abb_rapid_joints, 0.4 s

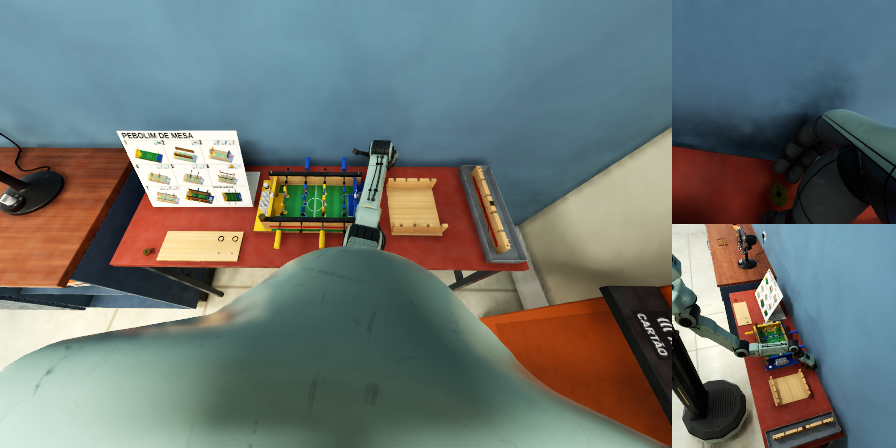R joints 4 34 64 -11 -63 18, 801 -64 25, 0 0 -100, 94 -34 0, 43, tips 19 25 149, 31 87 150, 8 87 150, -13 48 80. Torso joints 666. Base. Head 10 62. Camera 94 11 807, 46 8 -88, 17 -99 0
MoveAbsJ [3.9,33.9,64.3,-10.6,-62.9,18.0], vmax, fine, tool0;
g_MoveTo 43.1;
Set_thumb [19.3,25.1,148.7];
Set_index [30.8,87.2,149.5];
Set_middle [8.2,87.4,149.8];
Set_ring [-13.2,48.3,79.6];
Set_torso [665.7];
Set_base [0.0,0.0,0.0];
Set_head [9.9,62.1];

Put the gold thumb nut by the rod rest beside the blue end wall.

MoveAbsJ [3.9,33.7,63.7,-10.7,-62.0,18.2], vmax, fine, tool0;
g_MoveTo 41.4;
Set_thumb [19.3,27.1,148.7];
Set_index [30.8,87.3,149.5];
Set_middle [8.2,85.4,149.8];
Set_ring [-13.2,48.3,79.7];
Set_base [0.1,0.0,0.0];
Set_head [10.0,62.1];
